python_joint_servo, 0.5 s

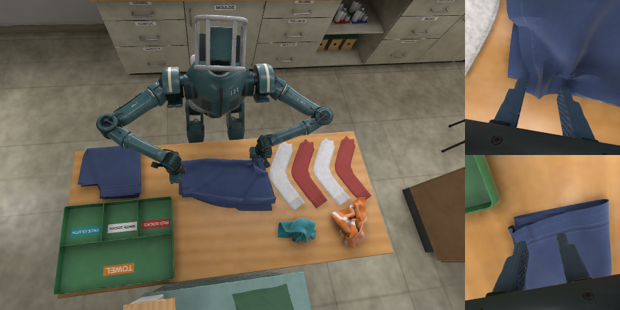R joints 95 55 -94 114 -87 89 -31, 414 -227 132, 0 0 -100, -100 0 0, 36. L joints 82 56 -103 131 -106 79 -107, 319 196 27, -1 1 -100, -7 -100 -1, 38. Torso joints 357. Base. Camera 806 -107 1323, -37 12 -92, 12 99 8
right.servo_j([1.656, 0.968, -1.647, 1.993, -1.524, 1.546, -0.549])
right.gripper.move(0.036)
left.servo_j([1.426, 0.981, -1.794, 2.287, -1.857, 1.378, -1.871])
left.gripper.move(0.038)
torso.move(0.357)
base.move(0.000, 0.000, 0.000)

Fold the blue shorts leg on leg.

left.servo_j([1.484, 0.999, -1.742, 2.294, -1.765, 1.429, -1.869])
left.gripper.move(0.040)
